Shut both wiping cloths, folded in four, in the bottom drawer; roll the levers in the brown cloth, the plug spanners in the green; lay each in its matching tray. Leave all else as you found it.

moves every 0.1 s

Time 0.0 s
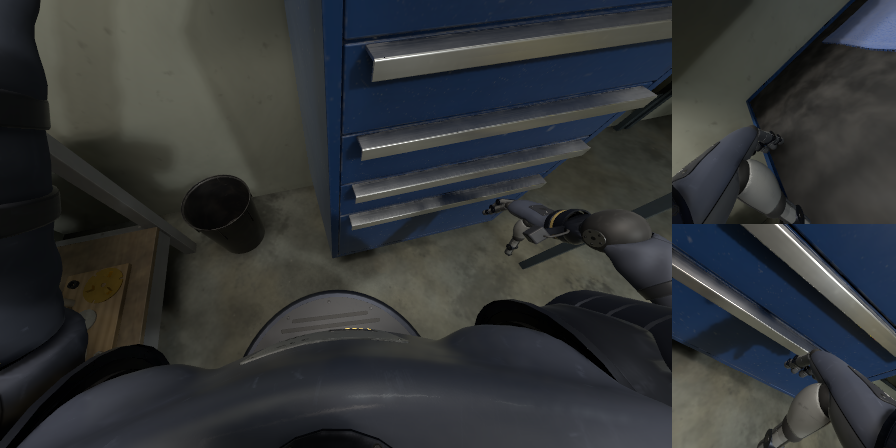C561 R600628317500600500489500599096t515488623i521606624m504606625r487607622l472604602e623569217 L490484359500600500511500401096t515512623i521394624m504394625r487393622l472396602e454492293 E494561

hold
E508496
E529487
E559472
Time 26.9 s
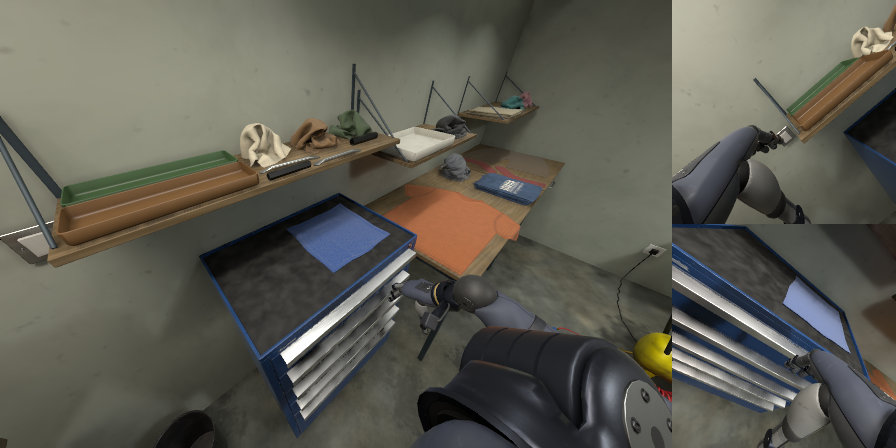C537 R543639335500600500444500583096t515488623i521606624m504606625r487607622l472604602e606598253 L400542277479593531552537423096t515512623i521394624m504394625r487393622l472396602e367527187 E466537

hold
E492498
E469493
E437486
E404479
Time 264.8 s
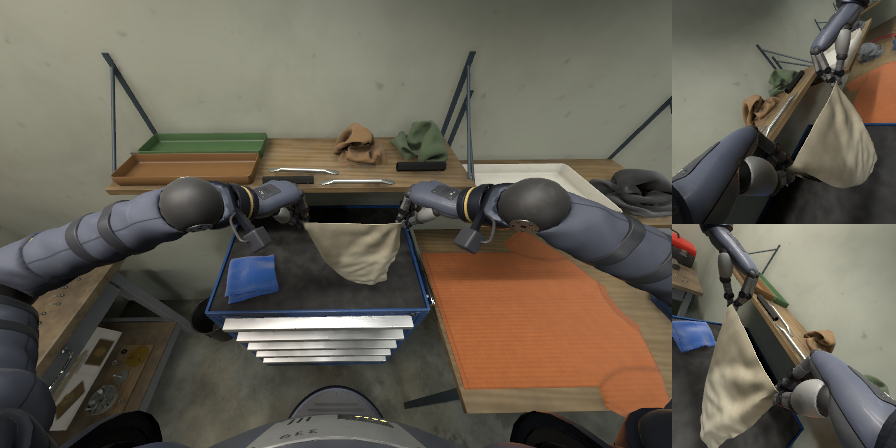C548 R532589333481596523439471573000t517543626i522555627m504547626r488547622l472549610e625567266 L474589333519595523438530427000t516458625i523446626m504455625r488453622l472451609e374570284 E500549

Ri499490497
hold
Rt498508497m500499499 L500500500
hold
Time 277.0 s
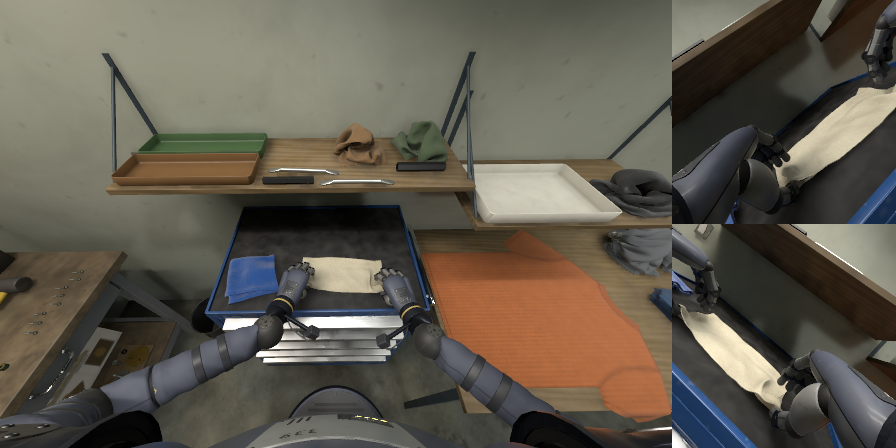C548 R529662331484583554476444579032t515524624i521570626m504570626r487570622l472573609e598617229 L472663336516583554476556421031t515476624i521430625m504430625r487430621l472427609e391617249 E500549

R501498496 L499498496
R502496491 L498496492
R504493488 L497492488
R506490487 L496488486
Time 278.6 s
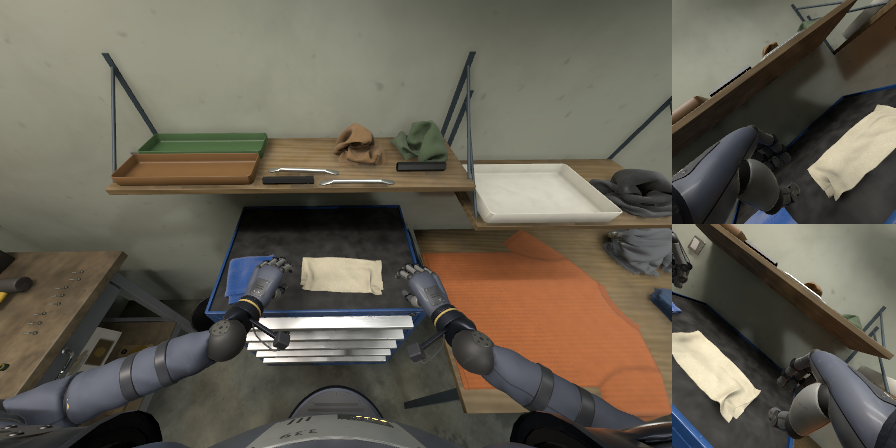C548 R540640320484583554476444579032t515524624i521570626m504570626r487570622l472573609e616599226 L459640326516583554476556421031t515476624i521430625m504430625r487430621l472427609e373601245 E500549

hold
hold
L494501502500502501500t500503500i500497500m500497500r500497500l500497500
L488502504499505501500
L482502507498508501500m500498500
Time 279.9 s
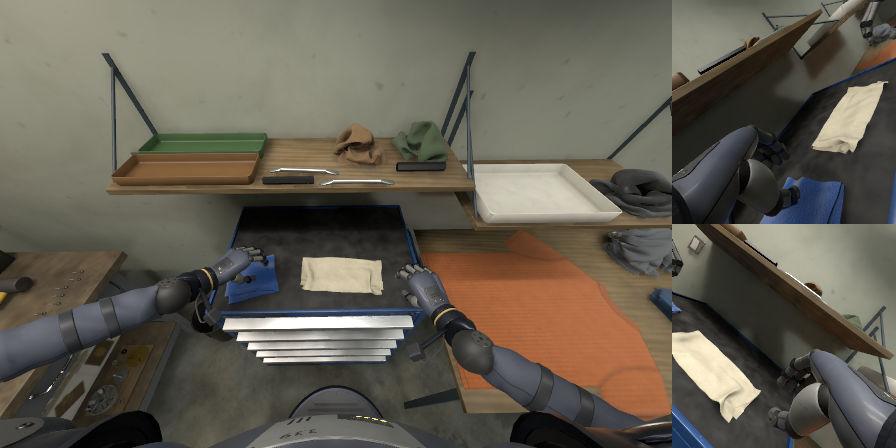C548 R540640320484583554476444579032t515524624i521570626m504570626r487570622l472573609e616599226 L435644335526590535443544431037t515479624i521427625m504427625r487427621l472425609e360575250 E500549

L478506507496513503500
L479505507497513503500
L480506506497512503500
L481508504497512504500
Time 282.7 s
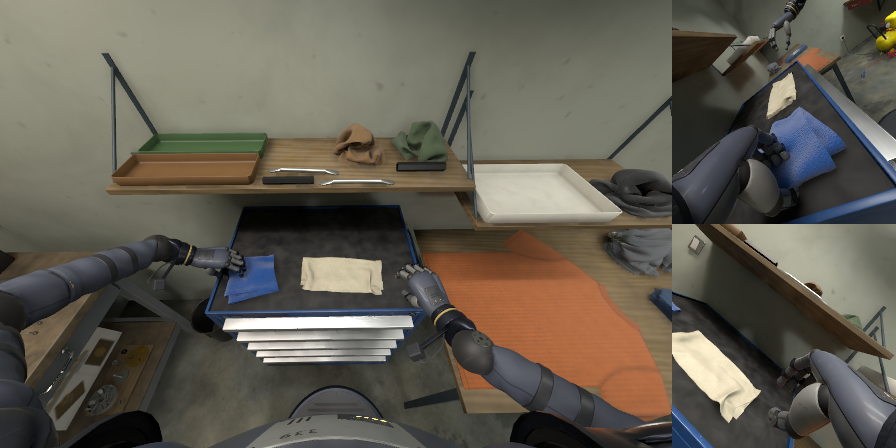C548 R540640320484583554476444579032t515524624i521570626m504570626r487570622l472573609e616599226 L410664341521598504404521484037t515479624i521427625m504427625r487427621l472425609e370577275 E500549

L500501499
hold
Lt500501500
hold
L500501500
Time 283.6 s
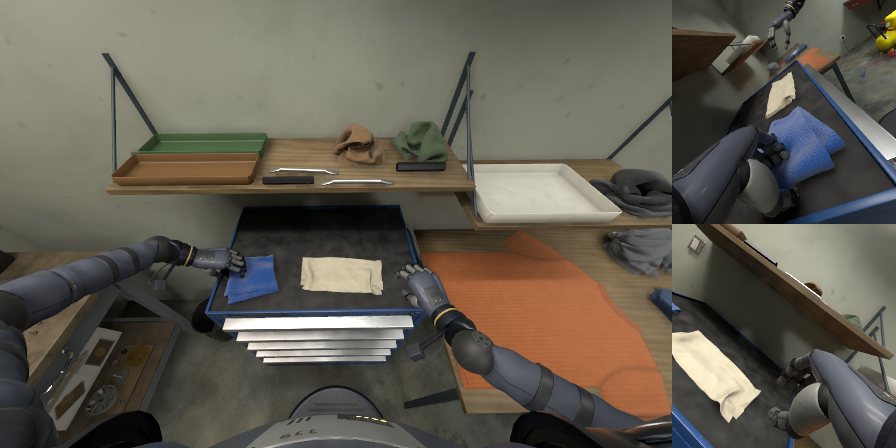C548 R540640321484583554476444579032t515524624i521570626m504570626r487570622l472573609e616599226 L410664341521598504404521484038t515480624i521427625m504427625r487427621l472425609e370578275 E500549

hold
L500502500
Li500500501
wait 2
Li500501500
hold
Lt500496500i500507499m500504500r500504500l500504500
L500502500t500495500i500508499m500505500r500505500l500505500
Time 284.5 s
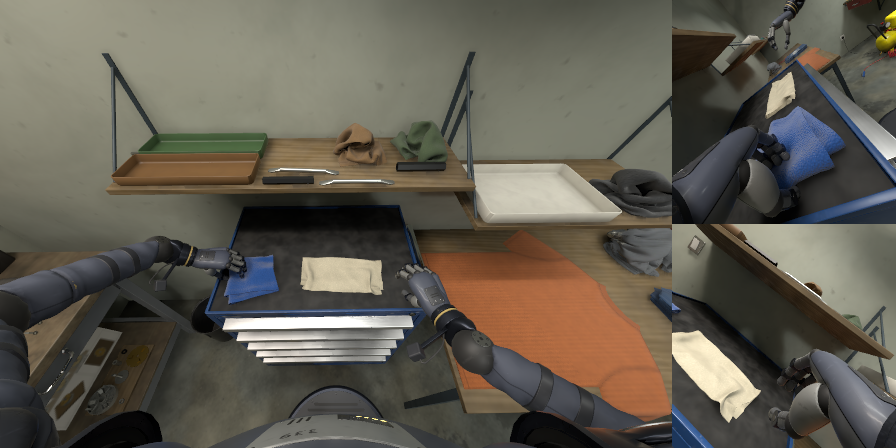C548 R540640321484583554476444579032t515524624i521570626m504570626r487570622l472573609e616599226 L410665341521598504404521484036t515479624i521428626m504427625r487427621l472425609e370578275 E500549

Lt500495500m500505500l500505500
L500502500t500495500i500506500m500505500r500505500l501505500
L500503500t500496500i500505500m500505500r500505500l501505500
L499503500t500496500i500506500m500505500r500505500l500505500
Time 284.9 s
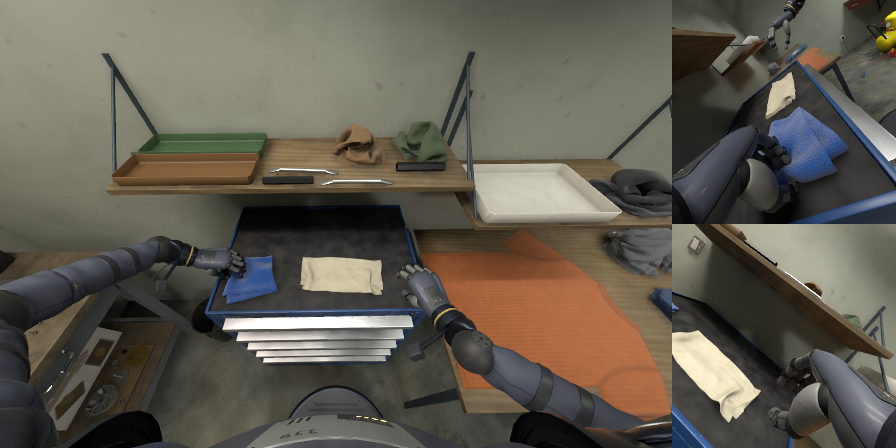C548 R540640321484583554476444579032t515524624i521570626m504570626r487570622l472573609e616599226 L410665341521598504404522484025t515473625i521434626m504433625r487433622l473432609e370578275 E500549

Lt500495500i500507500m500505500r500505500l500505500
Lt500495500i500508499m500505500r500505500l500505500
Lt500495500i500509499m500506500r500505500l500505500
Lt500494500i500504499m500506500r500505500l500505500
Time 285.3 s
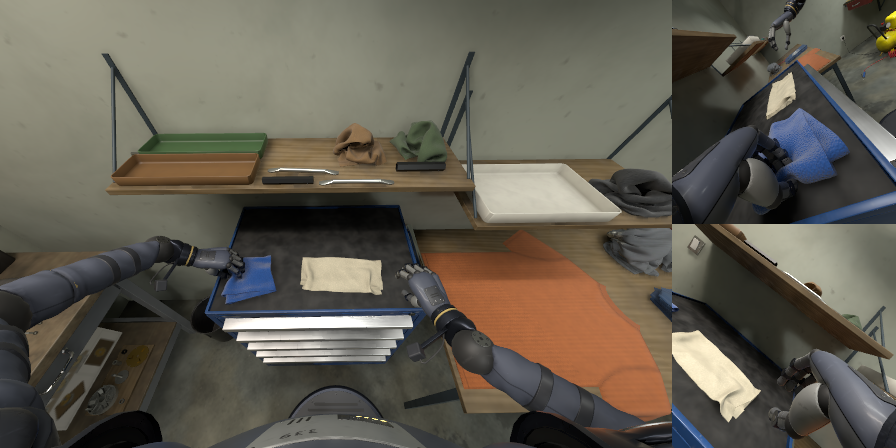C548 R540640321484583554476444579032t515524624i521570626m504570626r487570622l472573609e615599226 L410664341522598504404522484016t515470625i521439626m504437626r487439622l472439609e370578275 E500549

Lt500493499m500506499r500505500l500505500
Lt500492499m500507499r500506500l500505500
Lt500496499i500504499m500502499r500506500
Lt500492497i500507498m500503498
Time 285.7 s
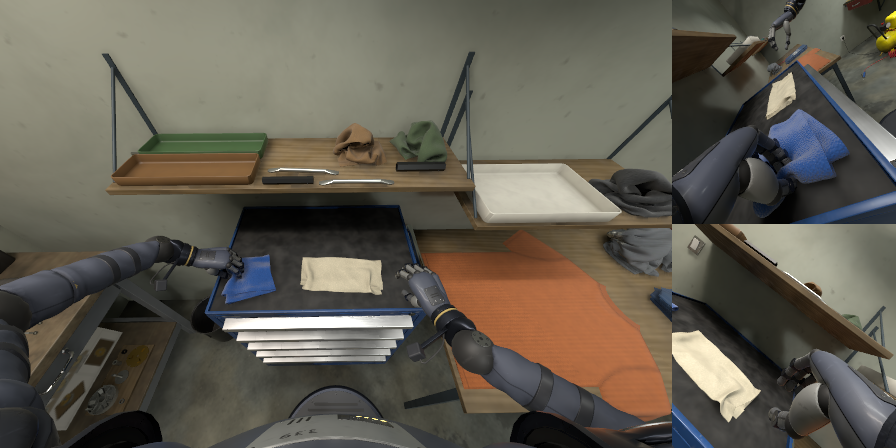C548 R540640321484583554476444579032t515524624i521570626m504570626r487570622l472573609e615599226 L410664341522598504404522484013t515467625i521439626m504440626r487445622l472445609e370578275 E500549

Lt501487496i500510497m500505498l500501500
hold
hold
L500498500t501482494i499512496m501506497
L501494500t502477492i499514495m501507497
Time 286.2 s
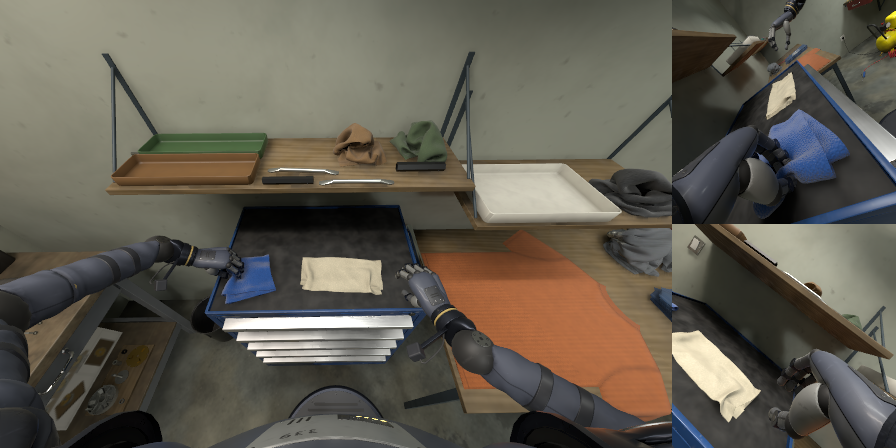C548 R540640321484583554476444579032t515524624i521570626m504570626r487570622l472573609e615599226 L410664341521598504404522484010t515466625i521440626m504440626r487446623l472446609e370578275 E500549

L503489500t502477491i499514495
L506484500500499500500
L509480500500498500500m500507497
L510478499500497501500
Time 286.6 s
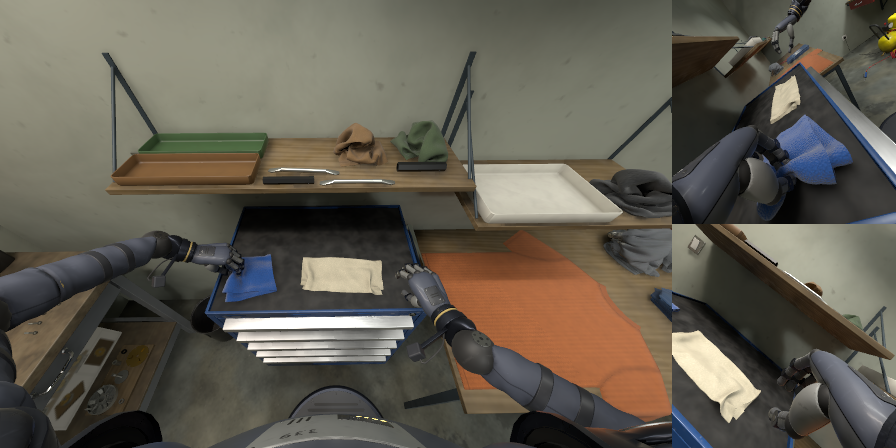C548 R540640320484583554476444579032t515524624i521570626m504570626r487570622l472573609e616599226 L413658341521598504404521482008t515464624i522441626m504441626r487447622l472446609e368574273 E500549

L510478498500496501500
L510478498499496500500r500502499l500501500
L510479499499497500500
L509478500500497500500
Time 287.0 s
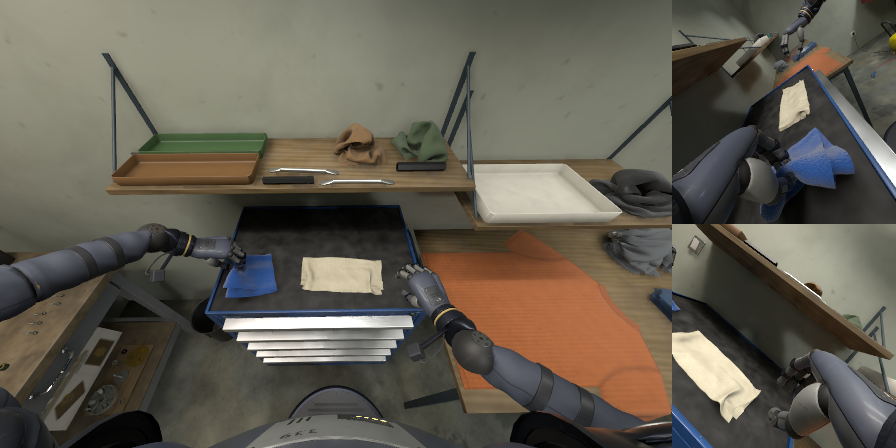C548 R540640321484583554476444579032t515524624i521570626m504570626r487570622l472573609e616599226 L417648340520598504405520477008t515464624i522441626m504441626r487447622l472446609e364568270 E500549

L509477499500496501500
L508476498500496501500
L507476498500496501500
L507476497499496501500
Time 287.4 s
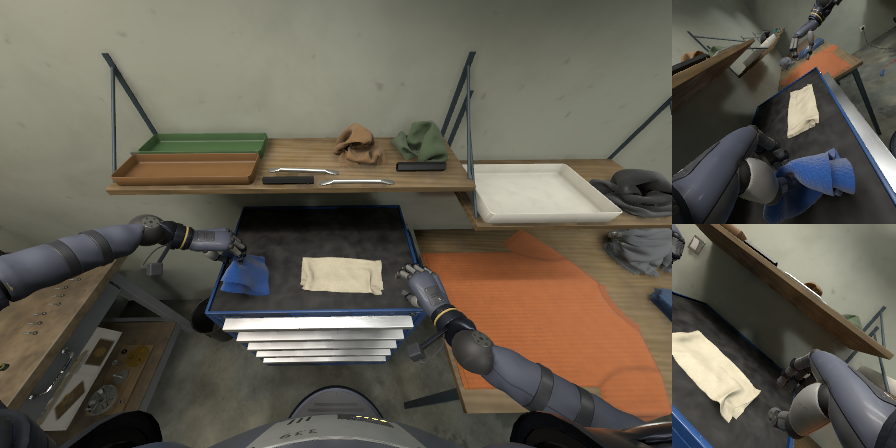C548 R540640321484583554476444579032t515524624i521570626m504570626r487570622l472573609e616599226 L420638340518598506406519472008t514464624i522441626m504441626r487448622l472447609e362563267 E500549

L506477497499496501500
L506478497499496501500
L505478497499496501500
L504477497500496501500
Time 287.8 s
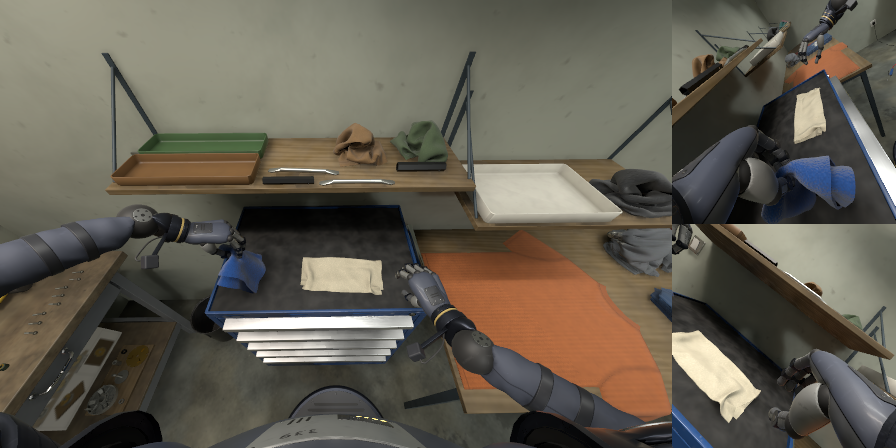C548 R540640320484583554476444579032t515524624i521570626m504570626r487570622l472573609e616599226 L423629338516599505408517466008t514464624i522442626m504441626r487447622l472447609e360559263 E500549

L504478496500496501500
L504481496500496501500
L502485497499497501500
L502489498499498501500
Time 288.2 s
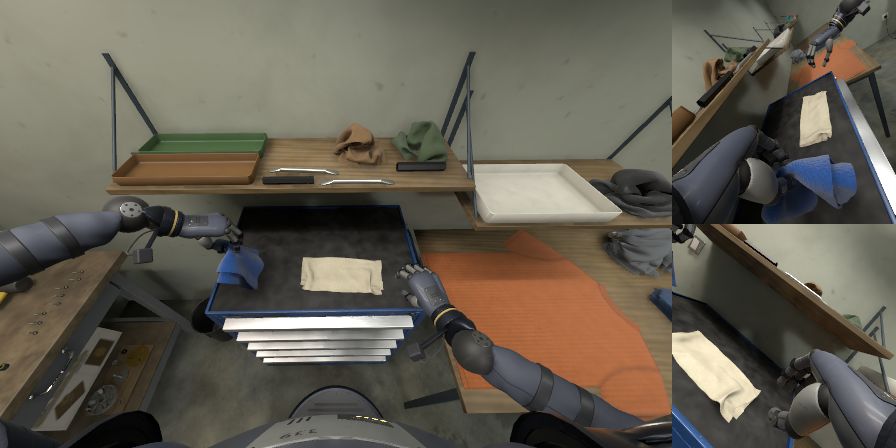C548 R540640321484583554476444579032t515524624i521570626m504570626r487570622l472573609e616599226 L424620337514599506409515461008t514464624i522442626m504441626r487447622l472447609e358556260 E500549

L501494499
L500498499
hold
hold
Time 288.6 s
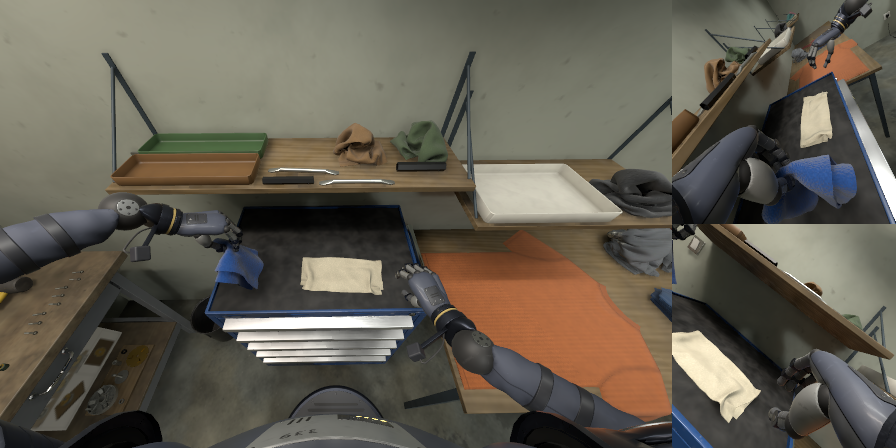C548 R540640320484583554476444579032t515524624i521570626m504570626r487570622l472573609e616599226 L424619336513599506410514460008t514464624i522442626m504441626r487447622l472447609e358555259 E500549

hold
hold
hold
hold
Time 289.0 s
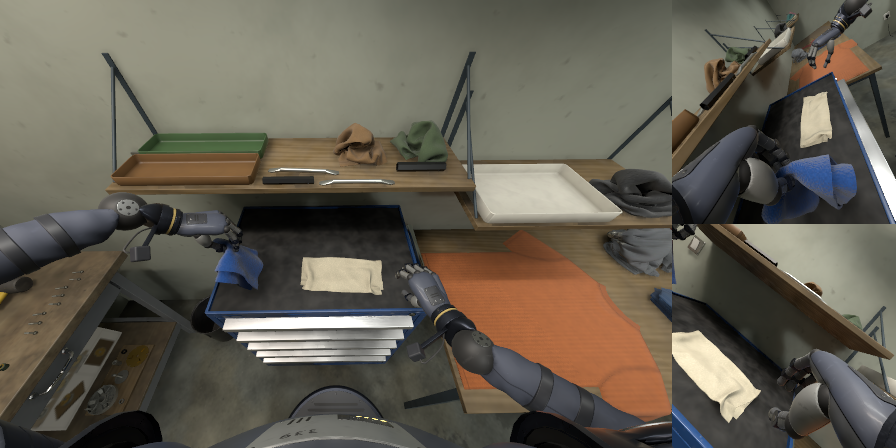C548 R540640320484583554476444579032t515524624i521570626m504570626r487570622l472573609e616599226 L424619336513599506410514460008t514464624i522442626m504441626r487447622l472447609e358555259 E500549

hold
hold
hold
hold
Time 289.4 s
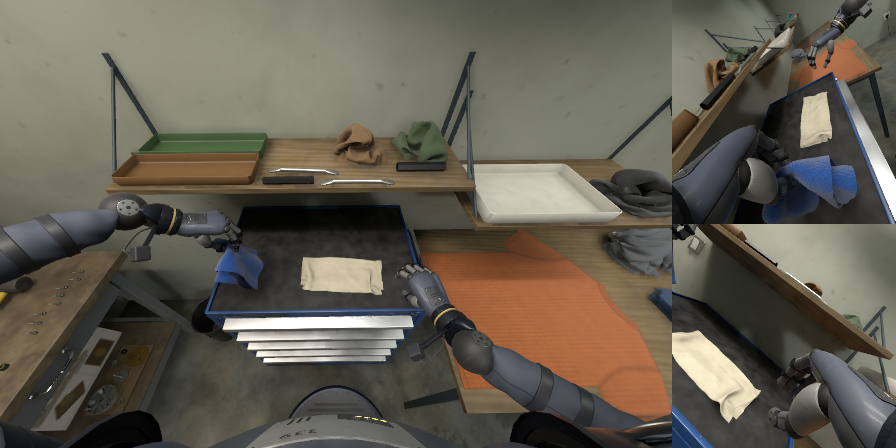C548 R540640320484583554476444579032t515524624i521570626m504570626r487570622l472573609e616599226 L424619336513599506410514460008t514464624i522442626m504441626r487447622l472447609e358555259 E500549

hold
hold
hold
hold
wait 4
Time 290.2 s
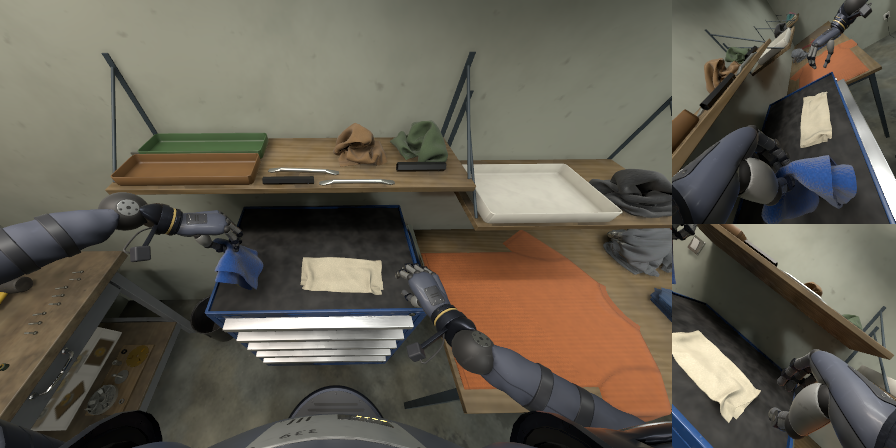C548 R540640320484583554476444579032t515524624i521570626m504570626r487570622l472573609e616599226 L424619336513599506410514460008t514464624i522442626m504441626r487447622l472447609e358555259 E500549

B496500498
B486500494
B473500488
R500498495501500500500 B461501482
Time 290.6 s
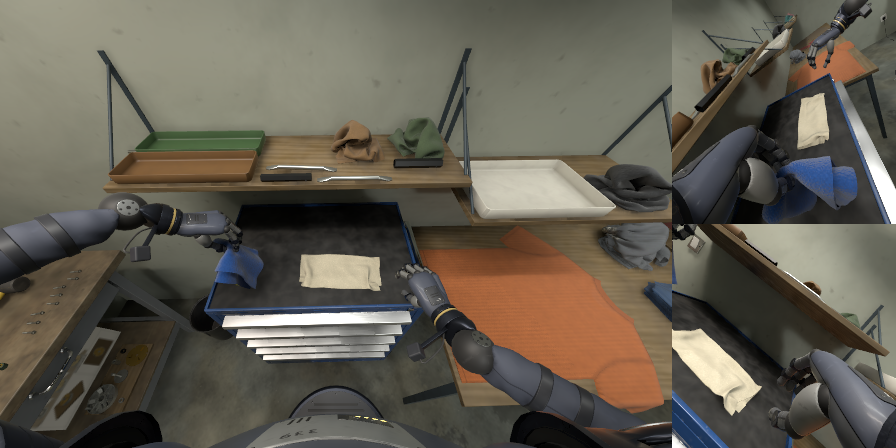C549 R540640320484583553476444580032t515524624i521570626m504570626r487570622l472573609e616598223 L424619336513599505410514460008t514464624i522442626m504441625r487447622l472447609e358555257 E500549

B451501478
R501498494 L501497495 B444501476
B439501474
R500500500 B436502471
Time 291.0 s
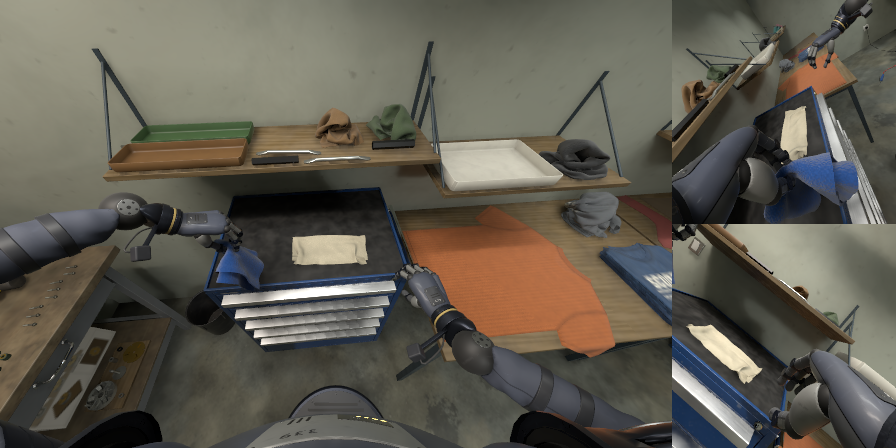C548 R540640320484583554476444579032t515524624i521570626m504570626r487570622l472573609e615599226 L424619337513599506410514460008t514464624i522442626m504441625r487448622l472447609e358555260 E500549

B436502471
B440502474
B446501478
B455501481
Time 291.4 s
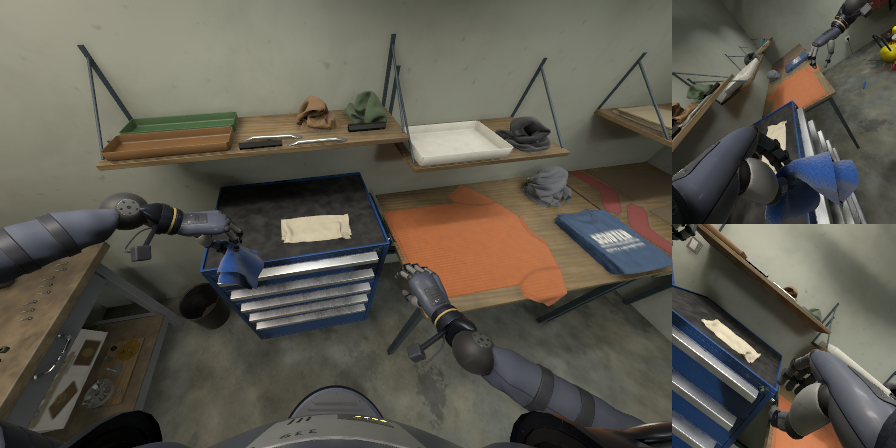C548 R540639321484582554476443579032t515524624i521570626m504570626r487570622l472573609e615599227 L424619337513599506410514460008t515464624i522442626m504441625r487448622l472447609e358555261 E500549

B465501485
R499501505 L499502504500500500500 B477500490
hold
hold
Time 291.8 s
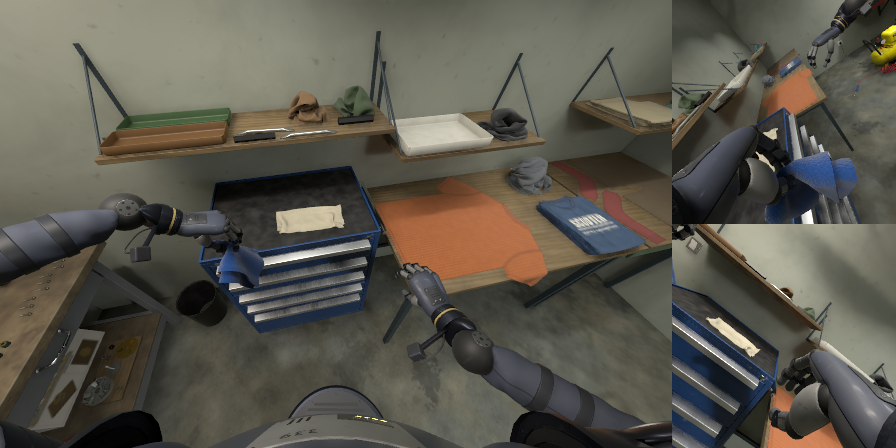C548 R540639321484582554476443579032t515524624i521570626m504570626r487570622l472573609e616599227 L424618337513599507410515460008t515464624i522442626m504441625r487448622l472447609e358555261 E500549

hold
hold
R500500498
hold
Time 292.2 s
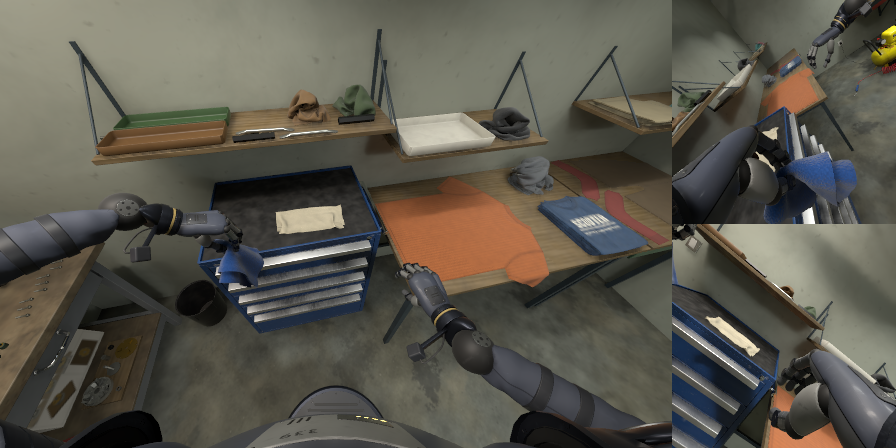C549 R540640320484583554476444579032t515524624i521570626m504570626r487570622l472573609e616599225 L424619336513599506410514460008t515464624i522442626m504441625r487448622l472447609e358555259 E500549

hold
hold
hold
hold
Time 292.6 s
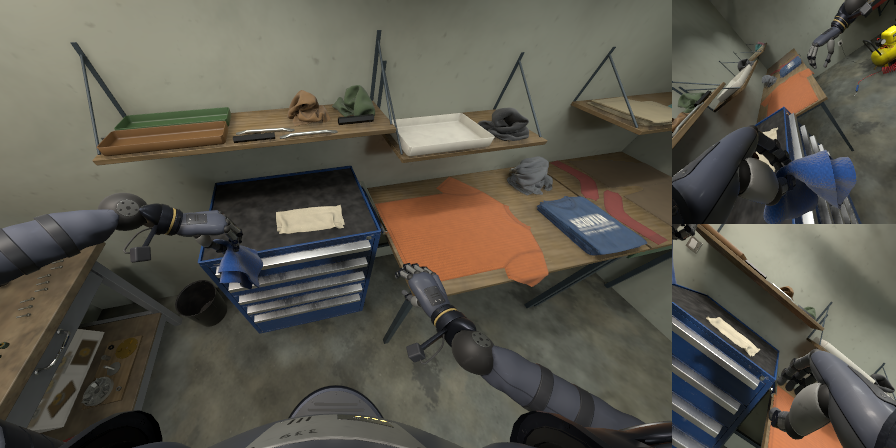C548 R540640320484583554476444579032t515524624i521570626m504570626r487570622l472573609e616599225 L424619336513599506410514460008t515464624i522442626m504441625r487448622l472447609e358555259 E500549

hold
hold
hold
hold
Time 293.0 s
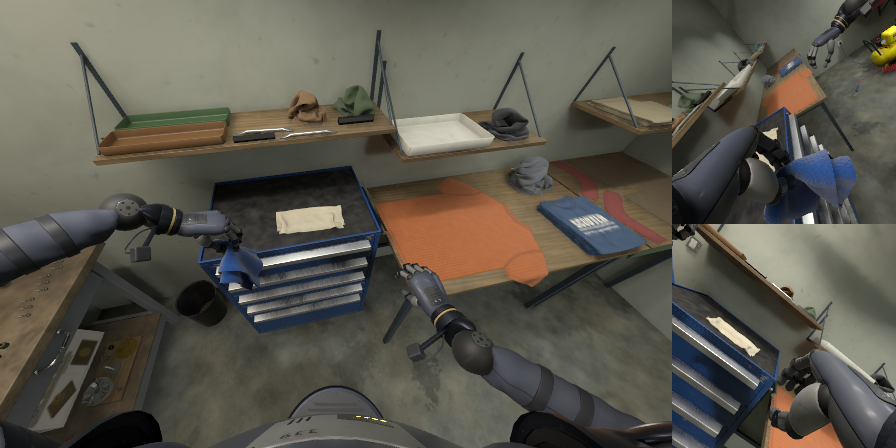C548 R540640321484583554476444579032t515524624i521570626m504570626r487570622l472573609e616599226 L424619336513599506410515460008t515464624i522442626m504441625r487448622l472447609e358555260 E500549

hold
hold
hold
hold
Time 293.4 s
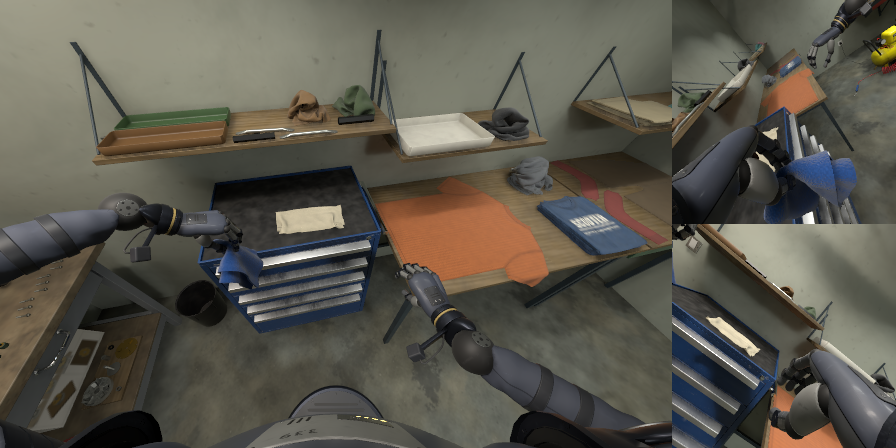C548 R540640320484583554476444579032t515524624i521570626m504570626r487570622l472573609e616599225 L424619336513599506410514460008t515464624i522442626m504441625r487448622l472447609e358555259 E500549

hold
hold
hold
hold
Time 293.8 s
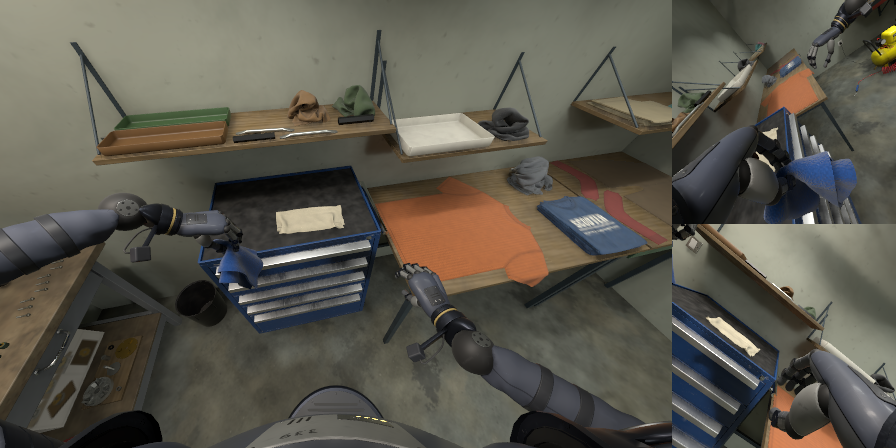C548 R540640320484583554476444579032t515524624i521570626m504570626r487570622l472573609e616599226 L424619336513599506410514460008t515464624i522442626m504441625r487448622l472447609e358555259 E500549

hold
hold
hold
R501502501501500497500
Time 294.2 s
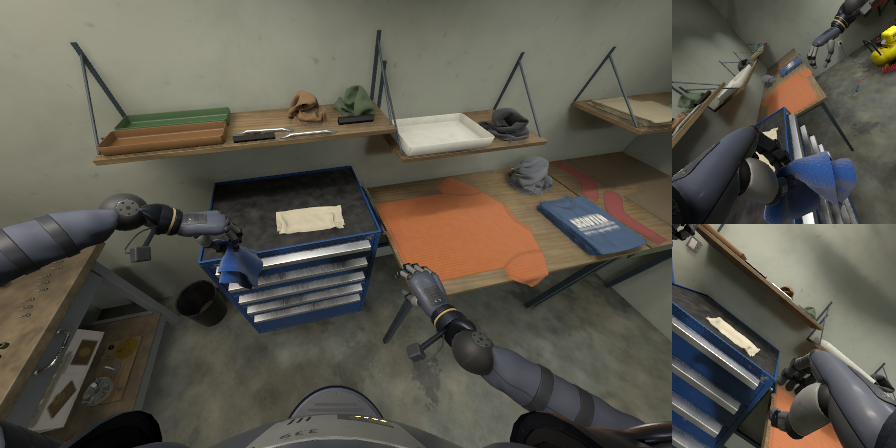C548 R540640321484583554476444579032t515524624i521570626m504570626r487570622l472573609e616599226 L424619336513599506410515460008t515464624i522442626m504441625r487448622l472447609e358555259 E500549

R503505503502499494500 L500500499
R504508505502498491500 L500500499500501500500
R505509507503498489500 L500499499
R505511508504498487500 L500499498500501500500
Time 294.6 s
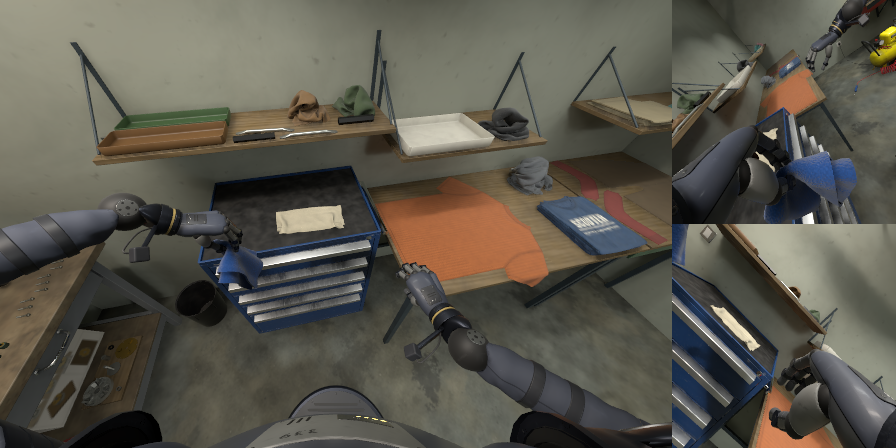C548 R542643323495582557466445576032t515524624i521570626m504570626r487570622l472573609e615600227 L424619336513599506409515461008t515464624i522442626m504441625r487448622l472447609e358555259 E500549

R505513507504497486500 L499500498
R505513507505497485500 L499500498500501500500
R505513507505498485500 L499499498
R505512507504498485500 L500499498500501500500
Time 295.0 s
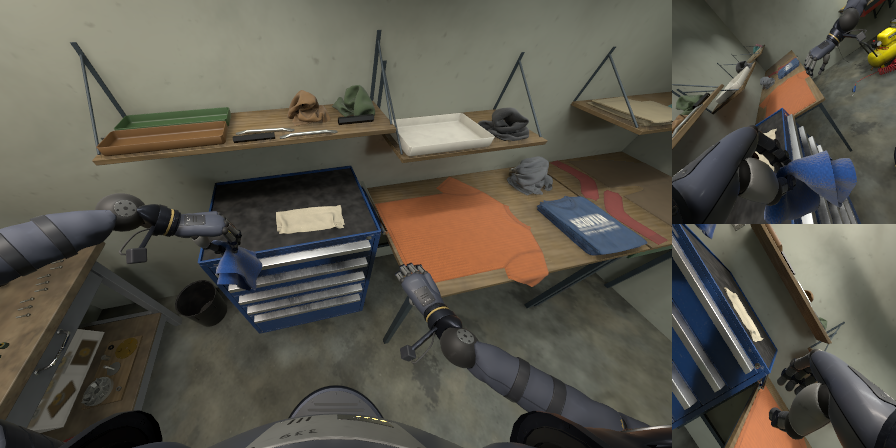C548 R545649327510577563451449571032t515524624i521570626m504570626r487570622l472573609e613603229 L424619335513599506409515462008t515464624i522442626m504441625r487448622l472447609e358555259 E500549

R504511506504497486500 L500500498
R504511507504497486500 L500500498500501500500
R504512507503497485500e497504510 L499500497500501500500
R503511506503497485500 L499500497500501500500
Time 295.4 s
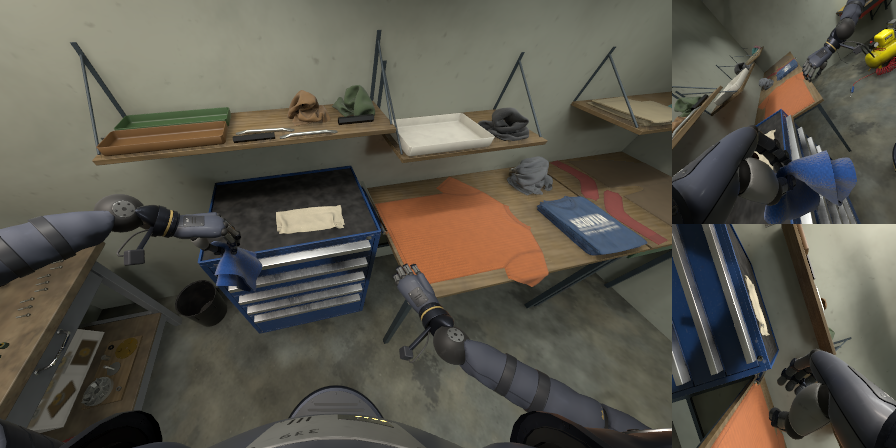C548 R547653330524570567438458566032t515524624i521570626m504570626r487570622l472573609e611605232 L423619334513599506408515463008t515464624i522442626m504441625r487448622l472447609e358555258 E500549

R503511506503497485500 L499500498500501500500
R503511506503497485500 L499499498500501500500
R503510506503497485500 L499499498500501500500
R502510505503497485500 L499499498500502500500
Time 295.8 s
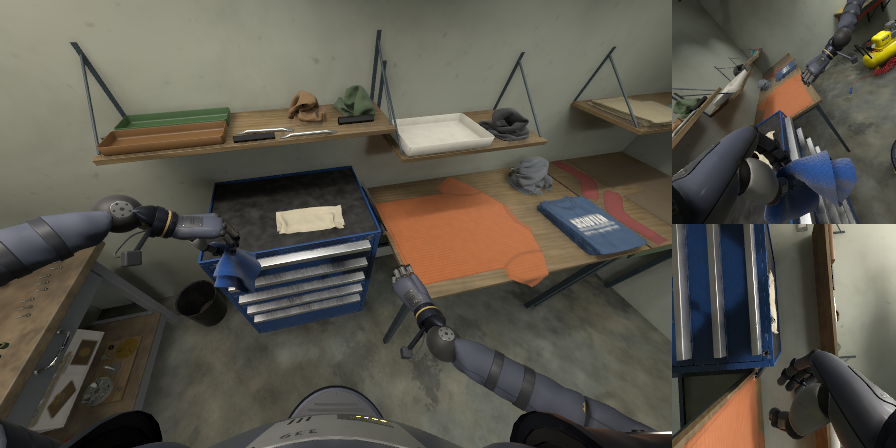C548 R549658332536560572427470561032t515524624i521570626m504570626r487570622l472573609e609607235 L423618333514599506408515465008t515464624i522442626m504441625r487448622l472447609e358555257 E500549

R501510505503496485500 L499500497
R500510505502496485500
R499509505502496485500 L500500498499501500500
R498510504502497485500 L500500498
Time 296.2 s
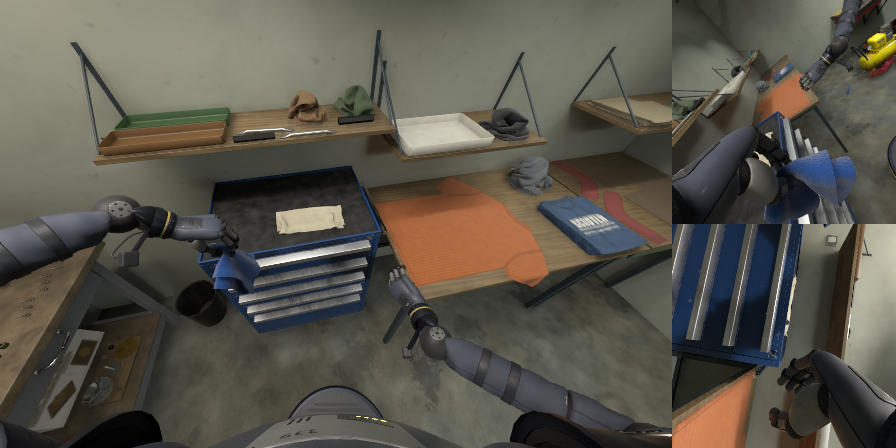C548 R549662335544548576418486556032t515524624i521570626m504570626r487570622l472573609e607610238 L423619332514599505407515466008t515464624i522442626m504441625r487448622l472447609e358555257 E500549

R499510504502496485500 L500500498500501500500
R499510504502496485500
R499509504502496485500e495503509 L500499498500501500500
R498508504502496486500e495503510 L500499498
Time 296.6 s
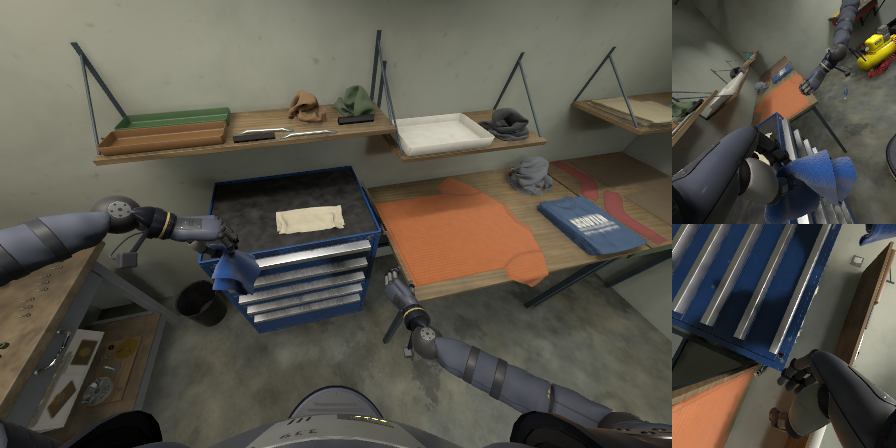C548 R549665337549535580414504551032t515524624i521570626m504570626r487570622l472573609e604612241 L423618332514599505407515467008t515464624i522442626m504441625r487448622l472447609e358555257 E500549

R498508504502496486500 L499500498500501500500
R497508504502496485500 L499500498500502500500
R496507504502496485500 L499500498
R496507504502495485500 L500500498500501500500
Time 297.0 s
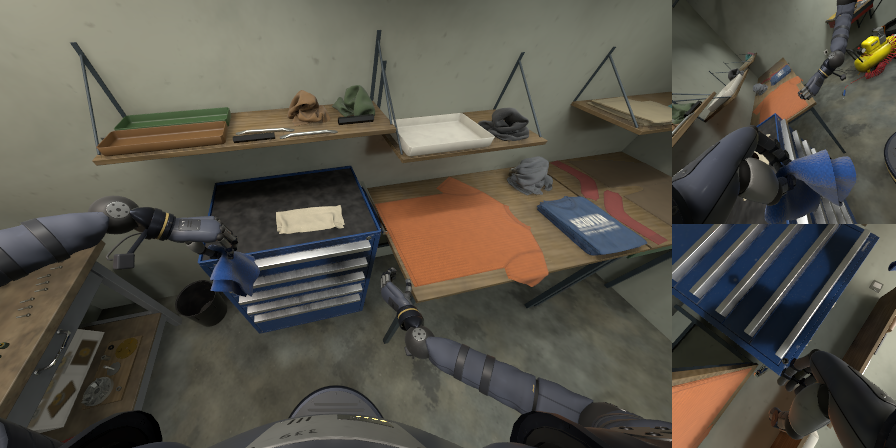C548 R547668339550521584414521546032t515524624i521570626m504570626r487570622l472573609e601614244 L422619331514599505406515469008t516464624i522442626m504441625r487448622l472447609e357555256 E500549

R496507504501495485500 L500500498500501500500
R495507504501495486500 L499499498500501500500
R494507504502496486500 L499499498500501500500
R493507503502495485500 L499499498500501500500
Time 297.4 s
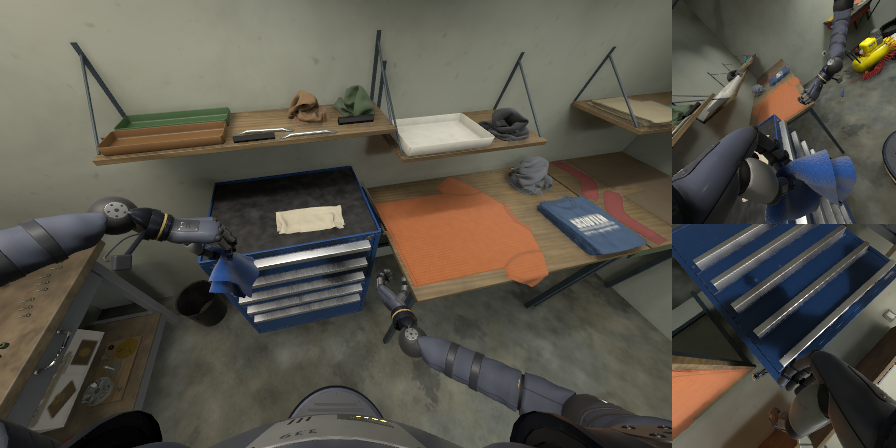C548 R545671341547508588417539541032t515524624i521570626m504570626r487570622l472573609e598616247 L422618330514599504406515471008t516464624i522442626m504441625r487448622l472447609e357555256 E500549

R492506503501495485500 L499499498500501500500
R491506503501495486500 L500499498500501500500
R491507503501495486500 L500500497500501500500
R491507503502495485500 L500500497500501500500
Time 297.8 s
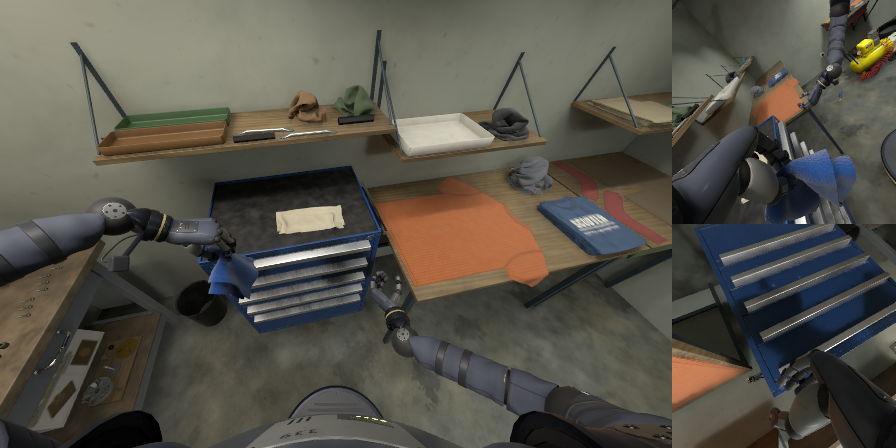C548 R541673342541497591425556536032t515524624i521570626m504570626r487570622l472573609e594618250 L422618329514599504405515472008t516464624i522442626m504441625r487448622l472447609e357555255 E500549

R491506503502495485500 L500500498500501500500
R491505503502495486500 L499499498500501500500
R490505503501494486500e493502510 L499499498500501500500
R489505503501494486500e493502510 L499499498500501500500
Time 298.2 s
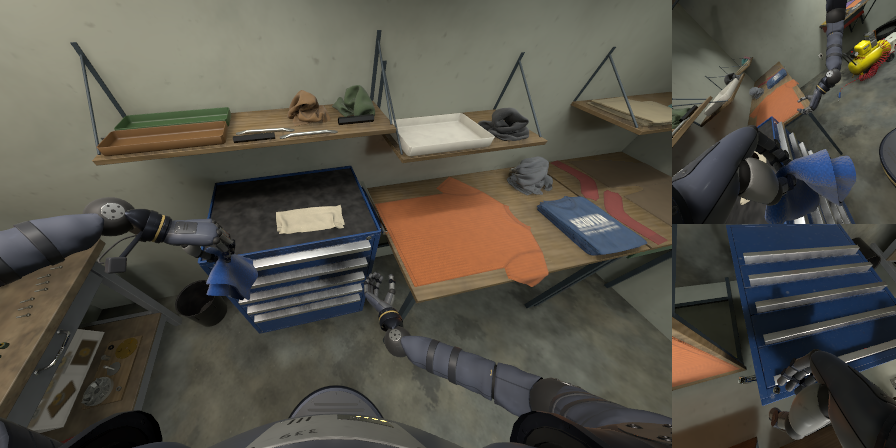C548 R536675344531486594436570532032t515524624i521570626m504570626r487570622l472573609e590620253 L422618328514599504405515473008t516464624i522442626m504441625r487448622l472447609e357555255 E500549

R487505502501495486500e491503508 L500500498500501500500
R487505502502495485500 L500500498500501500500
R487504503502494485500 L500500498500502500500
R486504502501494486500 L499499498
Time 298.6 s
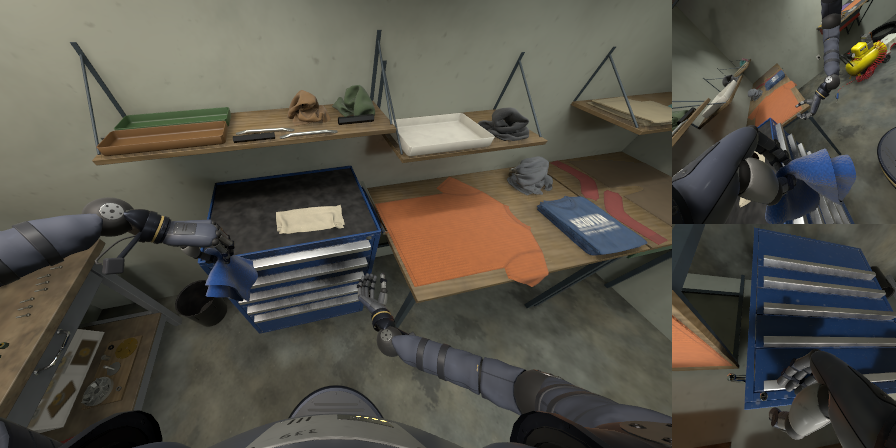C548 R531676345521479595449581529032t515524624i521570626m504570626r487570622l472573609e586621256 L422618327515599504404515475008t516464624i522441626m504441625r487448622l472447609e357555254 E500549

R487505501501494486500 L499499498
R487505502502494486500 L500499497500501500500
R487504501502494486500
R486504501502494486500 L500500498500501500500
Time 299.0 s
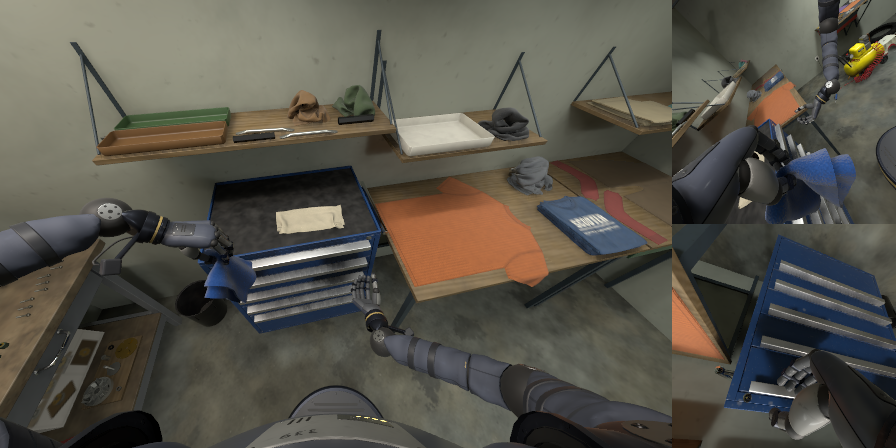C548 R523678345506473596467590528032t515524624i521570626m504570626r487570622l472573609e581623259 L421618326515599504404515476008t516464624i522441626m504441625r487448622l472447609e357554254 E500549

R486505501502494486500 L499500498500501500500
R484504501502493486500 L499500498500501500500
R484503501502493486500 L500499498500501500500
R485503500502494487500 L500499498500501500500
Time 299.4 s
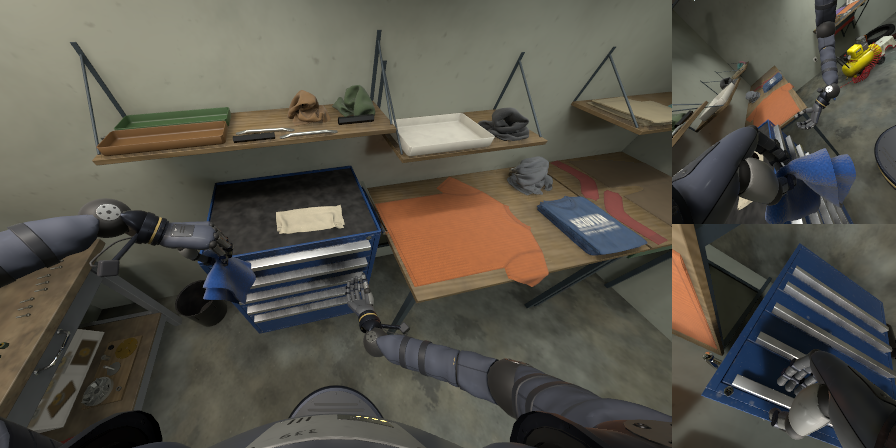C548 R516680346490470595484595528032t515524624i521570626m504570626r487570622l472573609e577624261 L421618325515599504404515478008t516464624i522441626m504441625r487448622l472447609e357554253 E500549

R487504500501495489500 L500499499500501500500
R489503500501496491500 L500500499
R492501500501497493500 L500500499500501500500
R496500500
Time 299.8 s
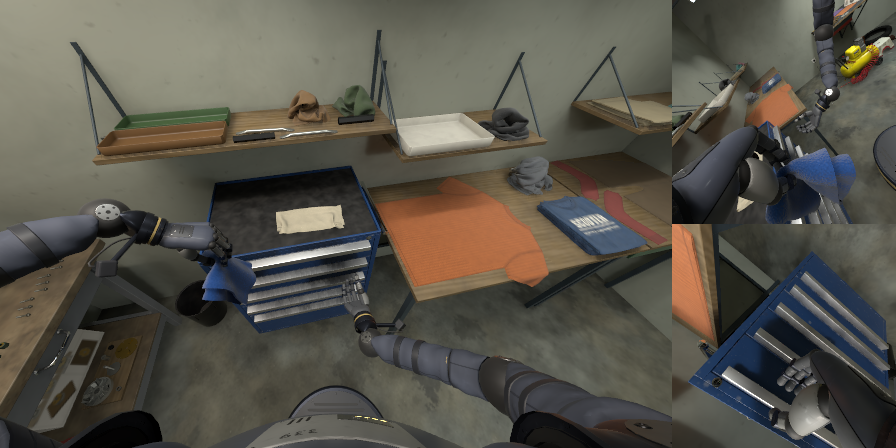C548 R512681346481470594494595529032t515524624i521570626m504570626r487570622l472573609e574624262 L421618325515599504403515479008t516464624i522441626m504441625r487448622l472447609e357554253 E500549

hold
R500500500
hold
hold
